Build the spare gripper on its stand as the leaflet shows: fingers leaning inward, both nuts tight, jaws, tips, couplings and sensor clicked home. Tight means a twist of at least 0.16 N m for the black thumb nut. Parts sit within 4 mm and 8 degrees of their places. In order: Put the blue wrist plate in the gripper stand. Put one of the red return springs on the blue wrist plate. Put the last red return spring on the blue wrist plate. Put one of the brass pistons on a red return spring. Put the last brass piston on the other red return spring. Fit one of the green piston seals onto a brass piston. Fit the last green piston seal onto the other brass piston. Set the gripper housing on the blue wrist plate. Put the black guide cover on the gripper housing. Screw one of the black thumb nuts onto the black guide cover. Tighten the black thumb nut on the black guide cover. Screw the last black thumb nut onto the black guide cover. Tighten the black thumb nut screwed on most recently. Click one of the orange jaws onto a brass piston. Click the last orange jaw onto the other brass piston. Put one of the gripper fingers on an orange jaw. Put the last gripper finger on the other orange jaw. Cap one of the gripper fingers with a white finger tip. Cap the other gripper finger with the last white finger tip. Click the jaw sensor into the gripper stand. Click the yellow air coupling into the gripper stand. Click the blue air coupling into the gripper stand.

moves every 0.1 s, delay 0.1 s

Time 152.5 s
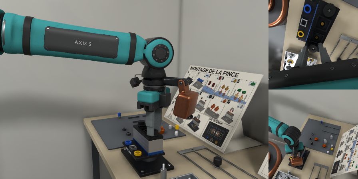C511 R515563401500600500549500587030

R499499500500432500500
R499499500500432500500
R499498499501432500500
R499498499501432500500
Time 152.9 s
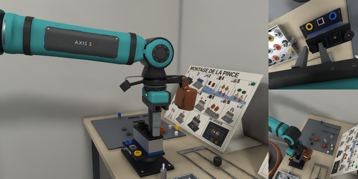C511 R515563401500600499470501595030

R499499499500432500500
R499499500500432500500
R499499500500432500500
R500499500500433500500
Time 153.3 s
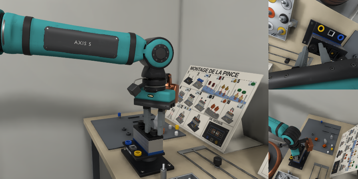C511 R515563401500600500410500543030

R500499500500433500500
R500499500500432500500
R499499500500432500500
R499498500500432500500
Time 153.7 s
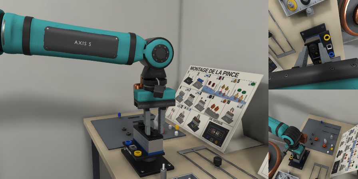C511 R516563401500600500407500464030

R499498500500432501500
R499499500500432501500
R499499500500435500500
R499499500500453500500
